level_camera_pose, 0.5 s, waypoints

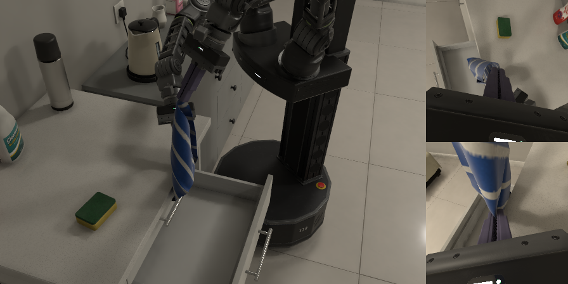R -88 856 948, 18 64 -75, -97 0 -23, 4. L -71 612 890, -45 86 -22, -68 -17 71, 2. Camera 1807, 0 65 76, 100 0 0
R478714487518564425403500477004 L482653472455586478432483571002

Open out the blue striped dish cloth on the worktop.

R479713488516566426402501479000 L482653472455586478432483571000
